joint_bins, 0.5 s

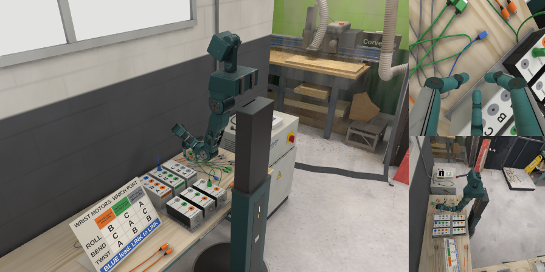R joints 5 10 99 -42 -107 -133, 370 -102 142, -36 -2 -93, -28 96 9, 34, tips 0 -25 152, 22 13 152, -22 13 153. Torso joints 826. Base. Camera -778 1187 1252, 56 -68 -48, -78 -63 -2

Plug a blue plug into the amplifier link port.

156 143 59 135 140 110 60 128 128 128 128 128 128 128 128 128 128 128 128 128
